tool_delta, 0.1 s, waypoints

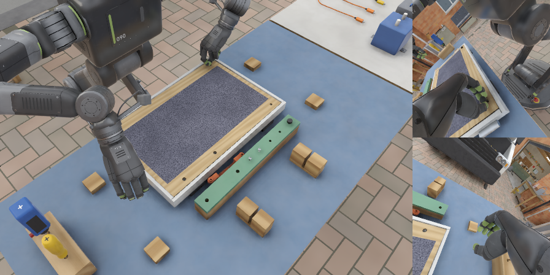R -168 723 407, 1 100 0, 51 0 -86, 30, tips 15 25 124, 21 69 125, 4 70 125, -13 70 121, -28 72 109. L 15 827 986, 0 100 0, 76 0 65, 9, tips 15 -34 124, 23 -58 125, 6 -59 125, -10 -43 56, -22 -41 51. Base. Camera 904, 0 80 60, 100 0 0

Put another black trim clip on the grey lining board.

R500500500501500501500t500500500i500500500m500500500r500500500l500500500 L500500501500500500491t501483494i498509497m500507497r500500500l500500500 B500500500
